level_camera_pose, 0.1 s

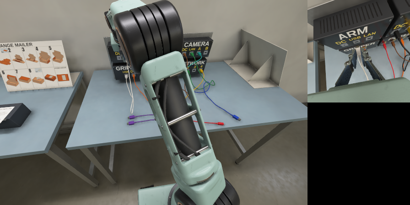R -160 343 708, -7 82 57, 99 -1 14, 16. Base. Head -8 45. Camera 558, 0 71 71, 100 0 0
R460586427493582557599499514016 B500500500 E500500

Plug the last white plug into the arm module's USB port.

R460586430492581558599500514000 E500501
